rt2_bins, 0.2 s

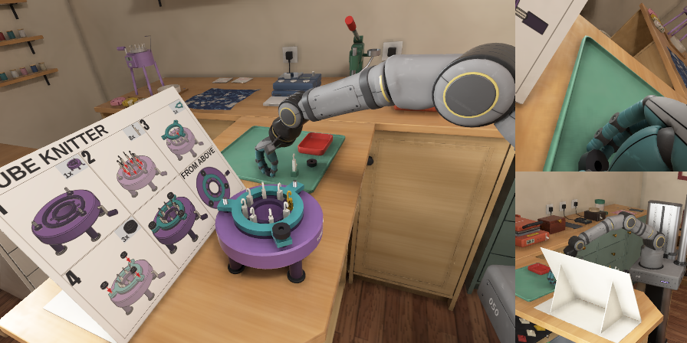R 589 -348 20, 0 0 -100, 77 -64 0, 18, tips 13 22 104, 18 52 104, 4 54 105. Base. Camera 439 299 425, 23 -82 -52, -97 -20 -11

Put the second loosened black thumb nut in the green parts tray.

0 128 128 128 128 128 128 245 128 124 129 128 130 129 128 129 129 128 128 128
